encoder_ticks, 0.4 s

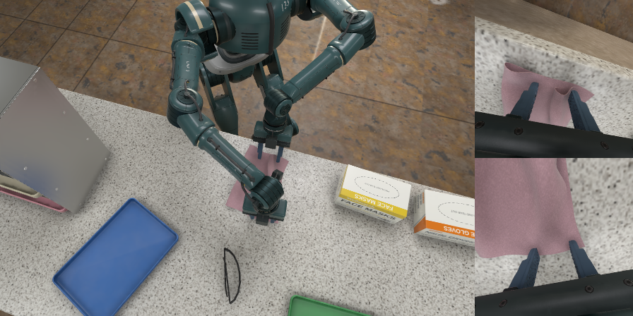R joints 99 29 -110 51 106 -83 58, 616 -279 14, 0 1 -100, 63 78 1, 48. L joints 106 -10 -109 77 -82 62 -134, 452 -163 16, 24 -18 -95, 64 77 1, 49. Torso joints 340. Camera 806 -447 891, -40 19 -89, 46 89 -1
3172,2379,799,2626,3258,1107,2711,48,3255,1935,810,2926,1110,2748,529,49,340

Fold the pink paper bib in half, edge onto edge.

3161,2352,803,2588,3259,1105,2702,60,3247,1947,805,2923,1112,2747,512,60,340
